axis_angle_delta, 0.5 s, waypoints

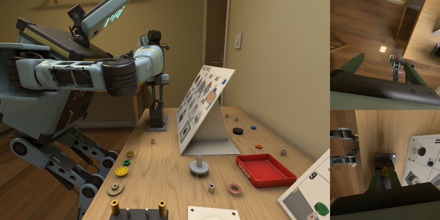R 486 -4 113, -2 0 -100, 96 28 -1, 23. L 448 363 248, 0 0 -100, 0 -100 0, 110. Base. Camera 570 -757 297, -6 95 -30, 100 5 -5

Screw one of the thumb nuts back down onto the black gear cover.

right position: 0.0 0.0 0.0; rotation: 0.00 0.00 -1.00 44.4; gripper: 1.9
base: 0.0 0.0 0.0
